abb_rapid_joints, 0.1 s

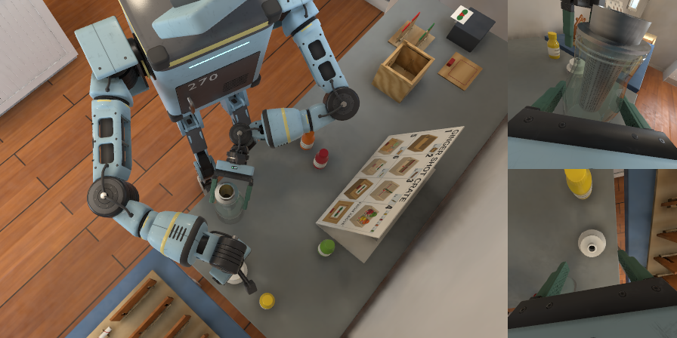R joints 91 29 -80 72 -101 91 -161, 570 -207 123, -1 0 -100, 39 -92 0, 90. L joints 77 11 -109 112 -16 -67 93, 392 -131 100, 72 -60 -34, -64 -77 0, 93. Torso joints 495. Base. Camera 720 -220 1219, -32 17 -93, 47 88 0
T_ROB_R: MoveAbsJ [90.6,29.2,-79.9,71.8,-101.4,90.7,-161.5], vmax, fine, tool0;
T_ROB_R: g_MoveTo 90.4;
T_ROB_L: MoveAbsJ [76.7,10.6,-108.7,112.4,-15.7,-67.2,92.6], vmax, fine, tool0;
T_ROB_L: g_MoveTo 93.2;
Set_torso [494.6];
Set_base [0.0,0.0,0.0];

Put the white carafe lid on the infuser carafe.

T_ROB_R: MoveAbsJ [88.5,28.6,-80.7,70.7,-102.7,88.1,-161.7], vmax, fine, tool0;
T_ROB_L: g_MoveTo 84.1;
Set_base [-0.2,-0.2,0.0];
